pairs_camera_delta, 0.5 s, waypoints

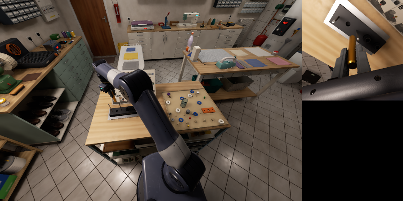R -276 -40 727, 1 66 75, 46 -67 58, 15. Base. Head -8 49. Camera 754, 0 -66 -75

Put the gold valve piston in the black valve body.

position x=-19 y=+58 z=+62 rotation rx=-0.2 ry=-0.2 rz=+0.1 grip=-7 | base forward=+0 left=+0 turn_left=+0.0 | head pan=-0.1 tilt=+0.0
